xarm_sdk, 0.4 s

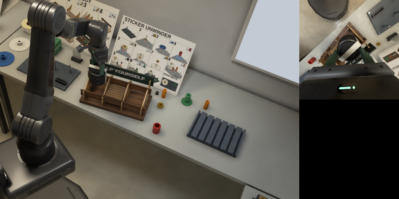R 481 199 223, -1 0 -100, 10 100 0, 70. Base. Camera -208 -877 1507, 46 46 -76, 79 -60 11
arm.set_servo_cartesian([481.2, 199.1, 222.8, -180.0, -0.3, 174.5])
arm.set_gripper_position(543)
base.move(0.0, 0.0, 0.0)

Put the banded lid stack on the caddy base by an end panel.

arm.set_servo_cartesian([481.3, 201.0, 181.1, -180.1, -0.4, 174.5])
arm.set_gripper_position(466)
base.move(-0.1, 0.0, 0.0)
